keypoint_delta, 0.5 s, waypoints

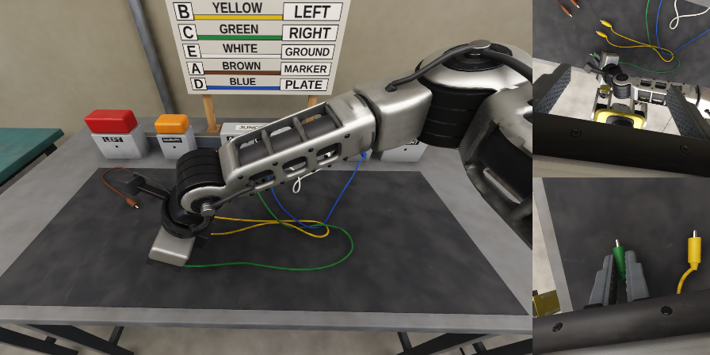R -178 359 191, -50 87 3, 5 -1 100, 11. L -106 -43 308, 0 100 0, 100 0 0, 110. Base. Head 0 43. Camera 387, 0 68 73, 100 0 0

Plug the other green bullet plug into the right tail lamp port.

R615423503507501563522501536 L500500500 B500500500
